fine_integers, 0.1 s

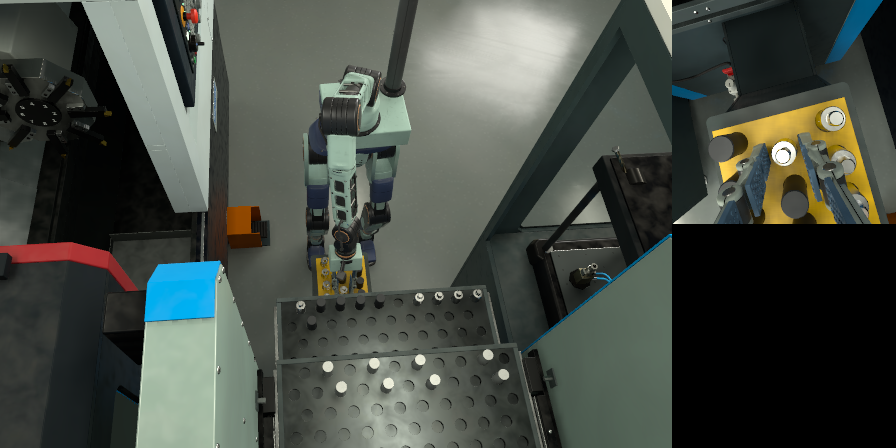R 512 -100 58, 26 -1 -97, -5 -100 0, 34. Base. Camera 1144 -276 1723, -46 10 -88, 13 99 4
51217,-9974,5849,31076,-719,4084,3402,0,0,0

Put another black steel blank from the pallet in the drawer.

51217,-9974,7349,31060,-727,4103,3803,-25,0,0
